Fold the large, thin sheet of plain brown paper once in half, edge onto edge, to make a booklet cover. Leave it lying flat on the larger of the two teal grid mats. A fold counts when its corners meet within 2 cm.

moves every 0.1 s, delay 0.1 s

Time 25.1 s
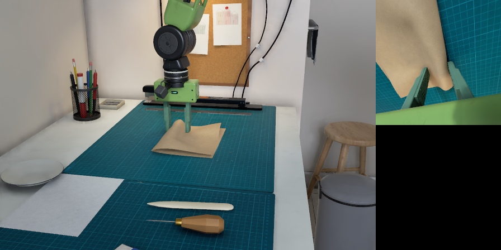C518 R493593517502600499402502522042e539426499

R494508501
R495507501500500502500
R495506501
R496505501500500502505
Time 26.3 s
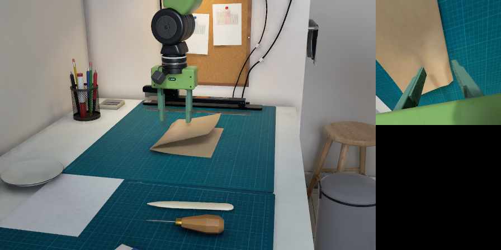C518 R491582509500600500402500522060e543417493

R488502456
R491506464
R495505480500500500500
R498502493
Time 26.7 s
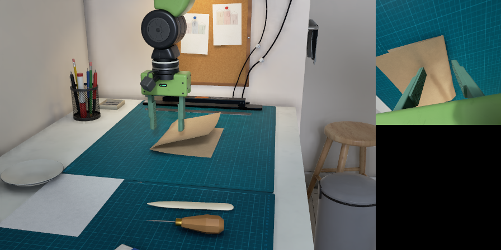C518 R487582492500600500402500522060e540417480

hold
hold
hold
hold
R500512500500501500500
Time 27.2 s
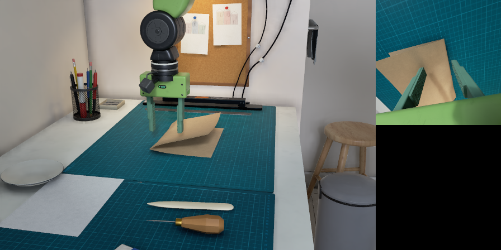C518 R487583492500600500402500522060e539417479

R500522499
R500523499
R500516499
R500511500
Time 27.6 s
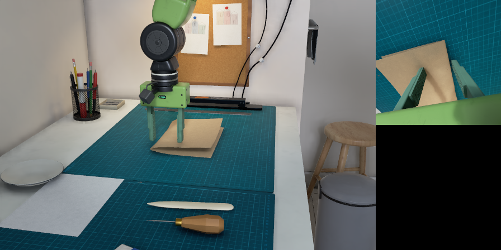C518 R487589491500600500403500523060e536422480

R500510500500500500496
R499507501
R497508501500500500490
R495508501
